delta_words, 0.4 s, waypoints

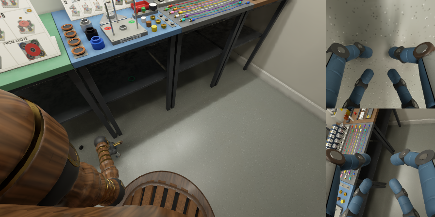R 459 -41 526, 24 64 73, -1 75 -66, 60, tips 0 -40 179, 39 0 178, 0 40 179, -39 0 179. L -415 1186 361, 0 100 0, 96 0 -29, 50, tips 0 35 179, 35 0 179, 0 -35 179, -34 0 179. Base. Camera 1239, 0 82 57, 100 0 0

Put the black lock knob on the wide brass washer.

R right 1 down 1 away 1 tipaway 0 open 1t500500500i500500500m500500500r500500500 L right 0 tipaway 0 open 1t500500500i500500500m500500500r500500500 B480526500
